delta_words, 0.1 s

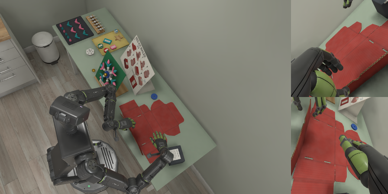R 220 1436 370, -1 100 0, -13 0 99, 29, tips 55 104 74, 26 142 100, 4 153 102, -18 144 98, -40 123 85. L 25 1489 522, 21 97 11, -91 23 -35, 39, tips 15 -22 124, 21 -75 125, 4 -78 125, -12 -78 122, -28 -79 109. Base. Camera 2444, 9 88 47, 100 -10 0

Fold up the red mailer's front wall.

R down 1 open 1t501500500i500502497m500500499r500500500l500500500 L left 1 down 15 tipnear 1 ccw 5 tipright 1 open 2t500502500i500501500m500503500r500502500l500502500 B500500500
